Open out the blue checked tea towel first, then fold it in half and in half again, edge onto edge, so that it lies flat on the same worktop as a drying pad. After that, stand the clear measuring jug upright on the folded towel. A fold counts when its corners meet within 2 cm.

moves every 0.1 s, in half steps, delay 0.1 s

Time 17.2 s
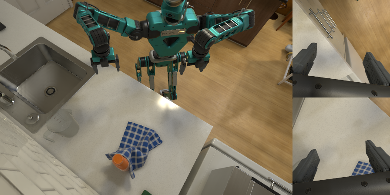C564 R459680374499600500598501519094e429647437 L564679376500600500598500519094e622637421

hold
R500494500 L500494500
R500482500e500482500 L500482500e500482500
R500466500e500464500 L500466500e500464500
R500454500e500456500 L500454500e500456500
R500450500e502454499 L500450500e498456501
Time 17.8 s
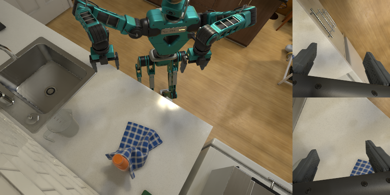C564 R459675374499600500598501519094e429643437 L564675376500600500598500519094e621633421

R500452500e503456501 L500452500e498458501
R500460500e500460500 L500460500e500462500
R500464500e498462501 L500464500e500462500
R500470500e496466500 L500472500e502462499
R500484500e496480500 L500484500e504474498
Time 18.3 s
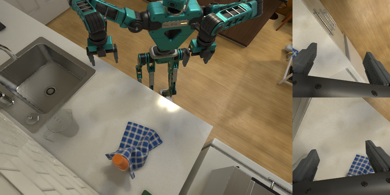C564 R459663374500600500598500519094e429631437 L564662376500600500598500519094e621621421

hold
hold
L500500500
hold
hold
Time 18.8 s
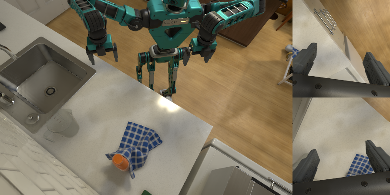C564 R459661374500600500598501519094e428628437 L564661376500600500598500519094e622618421

hold
R502502499499502498500
R504502498498506494500
R505504496499510492500
R507504495500514489500
R508506492498518486500
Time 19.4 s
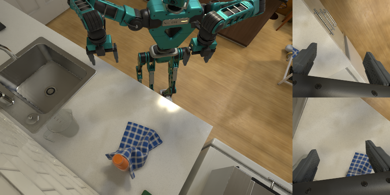C564 R460661373504600499599496514094e428629437 L564661376500600500598500519094e622618421

R511506491497522482500e492510508
R513506490498526479500e492510508
R517506489499528477500e490516507
R518506486500532474500e488522503
R520504485503536471500e487524505
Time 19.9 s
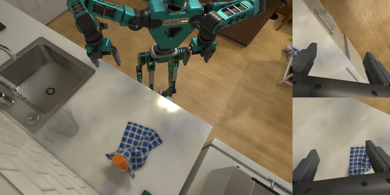C564 R464663371523597494597477490094e425633439 L564661376500600500598500519094e622618421

R523500482503538466500e487524505
R524498479506542463500e487526505
R525496477509544459500e486532504
R526492474514544455500e486534502
R526488474517546452500e486536502
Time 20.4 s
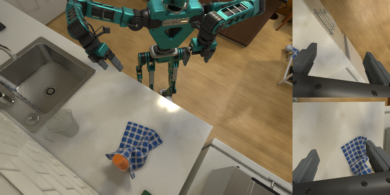C564 R471663365551585485571448453094e422640440 L564661376500600500598500519094e622618421

R525484472522548449500e487538501
R525480468527548445500e488540498
R521476463532546441500e490542496
R519472462536544437500
R518470460544544434500
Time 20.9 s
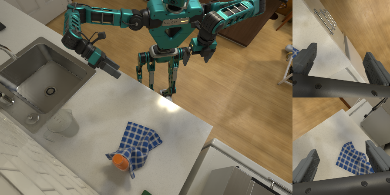C564 R477658356579555473511444418094e419650439 L564661376500600500598500519094e622618421

R514466457549540432500e495542489
R508466453552536428500e496548486
R503466451557532424500e497550482
R502466447561528422500e500548480
R498470444566522420500e501546478
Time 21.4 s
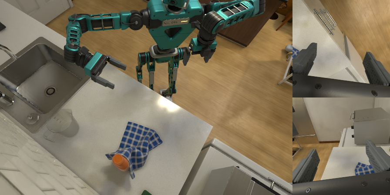C564 R480648344590512459458504409094e418663436 L564660376500600500598500519094e622618421

R496476443569516417500e506544474
R494480440571510416500e509538470
R493486438573506415500
R497492436574500412500
R501502435574496412500
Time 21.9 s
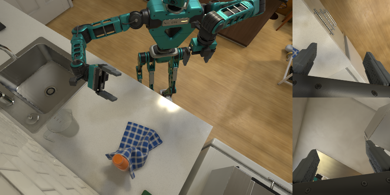C564 R479643327579476443488584447094e420675428 L564661376500600500598500519094e622618421

R504510433574492412500
R510518435574488412500
R519526436575486414500
R526532439575484414500
R536538441573482415500
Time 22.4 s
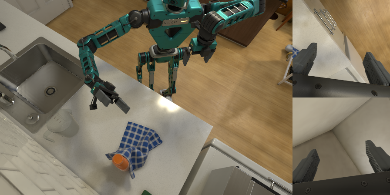C564 R482647309558464427564575515094e426684417 L564661376500600500598500519094e622618421

R547544446572482418500
R555548451573482421500
R563552458572484424500
R570554464571486427500e538510460
R578560469571488431500e539500458
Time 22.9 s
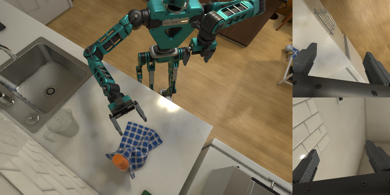C564 R497660295549480415584485552094e436688406 L564661376500600500598500519094e622618421

R585566475573494437500e540492457
R589580480577500446500e547492456
R579588486572508465500e549490458
R560594492563514489500e546486461
R537588495551518509500e542484467
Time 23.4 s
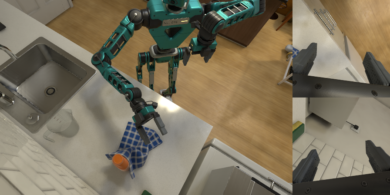C564 R520682289545517413561422516094e448687394 L564661376500600500598500519094e622618421

R520580500542518522500e541482470
R508572508536516528500
R499566513533514532500
R494558516531512532500
R491546519528512531500
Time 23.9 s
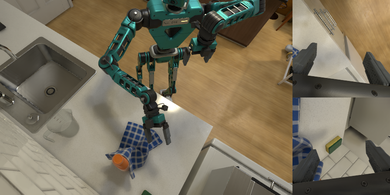C564 R523703290522557421576439478094e459683386 L564661376500600500598500519094e622618421

R488538523524512531500
R484530524521512530500
R483522522521510528500
R483516522519508525500
R483512522516508523500
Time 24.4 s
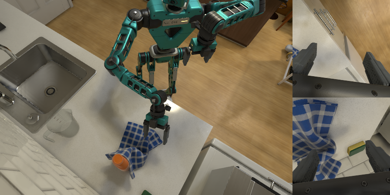C564 R519711296496576435586470459094e467680382 L564661376500600500598500519094e622618421

R485508521514508522500e518482492
R485506521513508521500
R488502518511506517500
R489500515511506515500
R490498513507504512500
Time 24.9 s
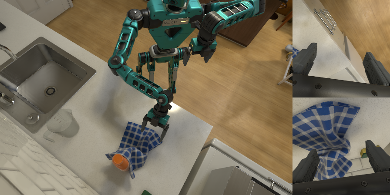C564 R515713302477580445587492451094e472676380 L564661376500600500598500519094e622618421

R493498509506502508500
R494500507505502507500
R497500503
R498500501501502502500
hold
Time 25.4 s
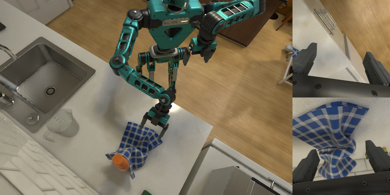C564 R514713304470581449586500449094e475675379 L564661376500600500598500519094e622618421

hold
R500514500500500500472
R498532501500502500500
R496546502500504500500
R496554502500504500500
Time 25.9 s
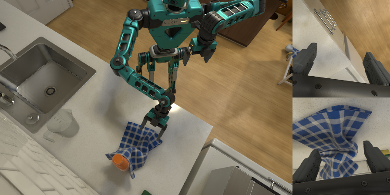C564 R513717304469581450585500447082e475676380 L564661376500600500598500519094e622618421

R494556502500506500500
R494550502
R498536501499502498500
R500522500
R500514500e500502500
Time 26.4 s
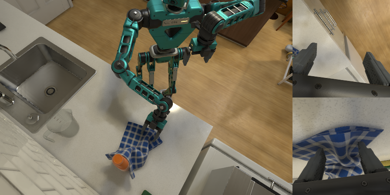C564 R512730305468581451583500444066e475683381 L564661376500600500598500519094e622618421

R500512500e500500500
R500506500e500498500
hold
hold
hold
R500504500501500502526
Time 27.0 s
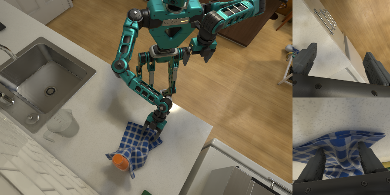C564 R512732305468581451583499444066e475683381 L564661376500600500598500519094e622618421

R500506500
hold
R499506498502500499500
R497508499
hold
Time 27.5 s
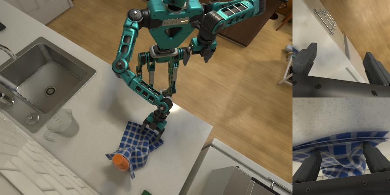C564 R513732304467581451583499444088e476683380 L564661376500600500598500519094e622618421

R501508502
R511508511504498498500
R525512522506498498500
R536518535507498497500
R546522543509496496500
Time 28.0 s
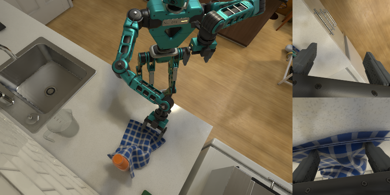C564 R515732306468581451583499445091e476683380 L564661376500600500598500519094e622618421

R548526547511496495500
R548532547511496495500
R551538548513496495500
R550542551515496494500
R540544548516490496500
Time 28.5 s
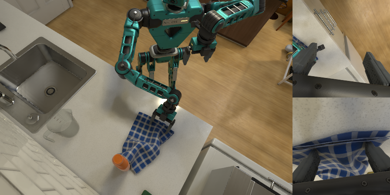C564 R528732318473585455585499447092e480685380 L564660377500600500598500519094e622618421

R527546543516482496500
R513544536516474497500
R503540529516466497500
R497538523515464500500
R493534520516464502500
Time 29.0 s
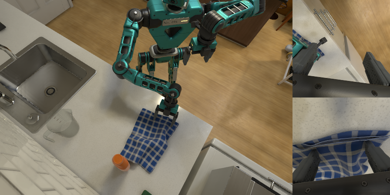C564 R534732326485589456595499467091e476687381 L564661377500600500598500519094e622618421

R489530520516464502500
R484528520514464503500
R483526516512464503500
R482524514512464503500
R482522514510464504500
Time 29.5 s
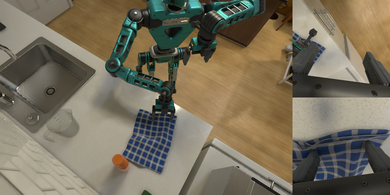C564 R532732329500592460600500500092e467686384 L564660377500600500598500519094e622618421

R480522515510464504500
R477520516510464504500
R471520519510464504500
R462520523509464505500
R453522526509464507500
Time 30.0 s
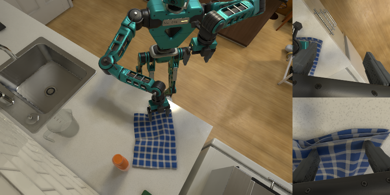C564 R527733333511594468595500532092e458685387 L564660376500600500598500519094e622618421

R449522528510464509500
R447524529508464510500
R444524528508464510500
R443524530508464510500
R443524530508464510500
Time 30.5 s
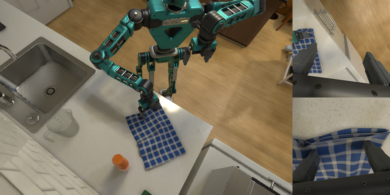C564 R516733339517596477581500559092e447683394 L564660376500600500598500519094e622618421

R443524530509464511500
R443524530509464511500
R443524530507466510500
R450522525506472508500
R459522522506478508500
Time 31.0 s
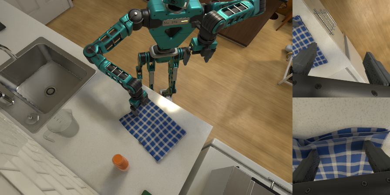C564 R501733347517598488555500583092e438681401 L564660376500600500598500519094e622618421

R475522513505486507500
R488520507
hold
hold
R493520505
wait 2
R492508506501496502500 L489514494493506499460
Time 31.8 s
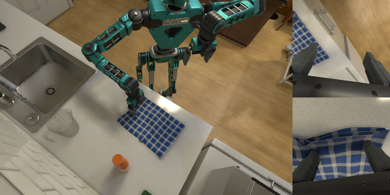C564 R498733349515598491549500587092e435680403 L564660376500600500598500519094e622618421

R490494508501492502500 L476530489487514499460
R489478509503488501500 L464540487482520499460
R485464511500484500500 L458546487478522499460
R478466520498478496500 L448552489476522499460
R469476528500470496500 L440554493475522502465
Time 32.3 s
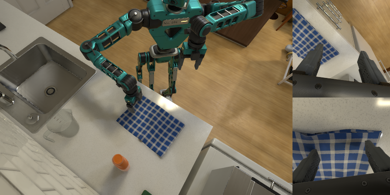C564 R495728351516599494539500592092e434678405 L556670373500599484600500503066e620619419

R463484531500466494500 L439552493474524505500e482504493
R462486533500466494500 L439552495474524506500e477504492
R462484533500468494500 L439550495474522506500e474506489
R462484533500468494500 L439552493476522504500e469506487
R463486531500468494500 L439552493476522504500
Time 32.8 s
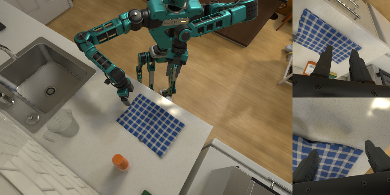C564 R485723360523597499508499600092e425674416 L539685372491592461598502481036e614621416

R465488530501468493500 L439552493474522505500
R469492528502470495500 L440552493476522506500
R471494525500472496500 L440554493479522507500
R477496523500474496500 L440556491480520509500
R483498520502478495500 L440558491481520510500
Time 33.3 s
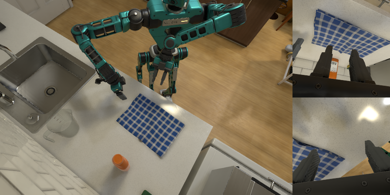C564 R476720368527596506481499598092e421671426 L523698370478582447592500462036e602625412

R484500520503478497500 L441558488483520511500
R485502517503478497500 L441558488483520511500
R485502517502480495500 L441558488483518511500e474574470
R487502516500480496500 L443556489482518510500e482588468
R490502513501482497500 L452548490484516509500e489584474
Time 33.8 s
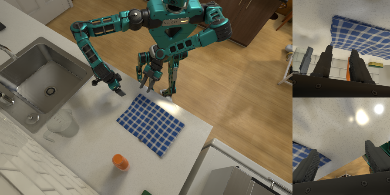C564 R471720374529595514459499591092e419670429 L504716367458568440582501443036e592639405

R492502512501486497500 L464536491488512507500e494574481
L481520495e500544489
R498500501500498500500
hold
R500500500
hold
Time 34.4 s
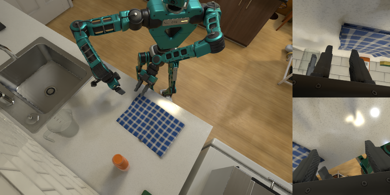C564 R470720375529594517451499587092e419669431 L498722366451562439578500437036e590654401

hold
hold
L501500497
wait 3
L499516503
L496532506498500501500e504538494
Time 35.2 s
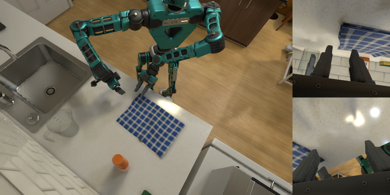C564 R470720375529594517451499587092e419669431 L498722366451562439578500437036e590654401

L496536506e508552492
L499530503e507542495
L499524503e499524498
L498516501
L500508500
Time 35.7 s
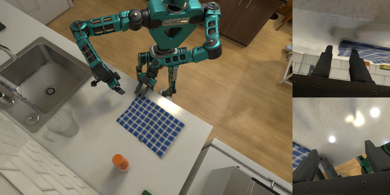C564 R470720375529594517451499587092e419669431 L498730367451561438578500437036e590664400

hold
L500504500
hold
hold
L500504500503500501464
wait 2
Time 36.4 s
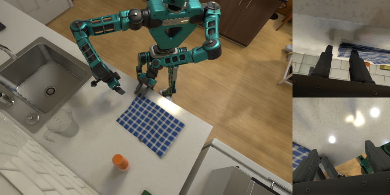C564 R470720376529594517451499587092e419669431 L497731367450561438578500437032e590664400

hold
hold
hold
hold
hold
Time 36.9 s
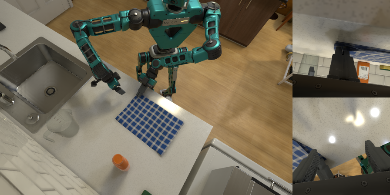C564 R470720375529594517451499587092e419669431 L497731366450561438578500437002e591664400

L498504501
hold
hold
hold
L498506501
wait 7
L502486495500504500500
L508466484500508500500
L521450463498514501500
L534444447497520503500
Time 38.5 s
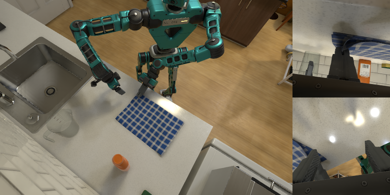C564 R470720375529594517451499587092e419669431 L499726364448561440575500434002e593661400

L541444437498522505500
L546454433497522503500
L547472432497524503500
L547490430497526503500
L545510431499526503500
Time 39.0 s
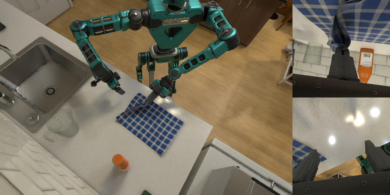C564 R470720375529594517451499587092e419669431 L511715346434557452559500419002e605649401

L543526436501526502500
L540532440498526501500e470536491
L538538445500524500500e490570482
L534544453502518499500e495576487
L529542462500510500500e492568492
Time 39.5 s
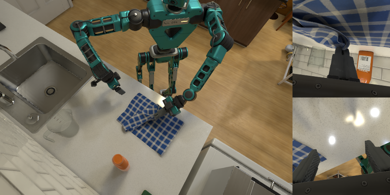C564 R470720375529594517451499587092e419669431 L521722330424556467540500408002e598653401

L518532475e498554494
L511524485e501538497
L507514491500500500500e500522500
hold
hold
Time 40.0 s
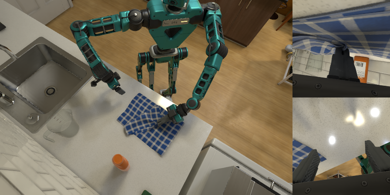C564 R470720375529594517451499587092e419670431 L526730323423556471536501407002e597666399

hold
hold
hold
L500500500500500500534
hold
hold
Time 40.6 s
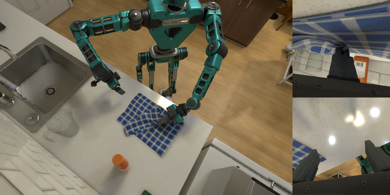C564 R470720375529594517451499587092e419669431 L526730323423556471536501407002e597666399

hold
hold
hold
hold
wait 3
L500492500
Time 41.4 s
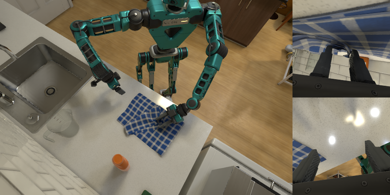C564 R470720375529594517451499587092e419669431 L526730323423556471536501407036e597666399

L500476500
L502474499
L500486500
hold
hold
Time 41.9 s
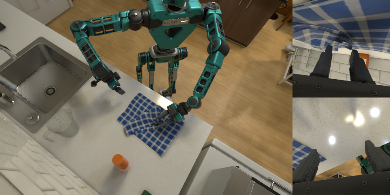C564 R470720375529594517451499587092e419669431 L526726323423556471536500407036e598663399

hold
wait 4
L496494510508500503500
L496490521516500508500
L496498526524500510500
L497510523528500510500
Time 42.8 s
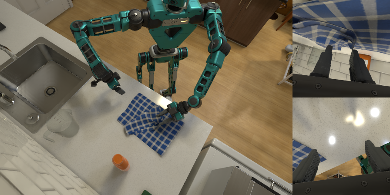C564 R470720375529594517451499587092e419669431 L526724326420555475536510407036e598661399

L504520509521500509500
L512522493510500504500
L521514478505500502500
L526506469
L527498467497500499500
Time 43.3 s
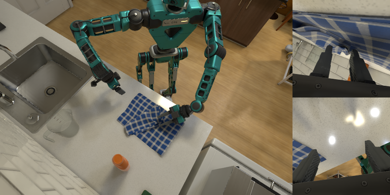C564 R470720375529594517451499587092e419669431 L529728325418554483535525409036e596669399

L520492470492500497500
L504486483484500494500
L486482497477500492500
L478482505475500491500
L474492511479500491500
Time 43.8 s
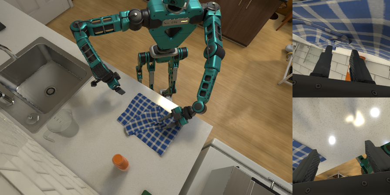C564 R470720375529594517451499587092e419669431 L530725321420555476535510407036e596671399

L478498509484498494500
hold
hold
hold
hold
L496510506497504497492
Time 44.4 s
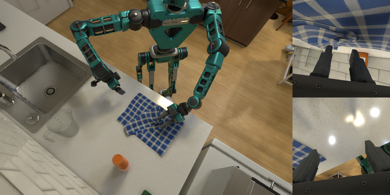C564 R470720375529594517451499587092e419669431 L526725322423556470536500407036e598663399

L491518510494504496500
L492520508495502498500
L497520503
L501516502
L500510500500502500500
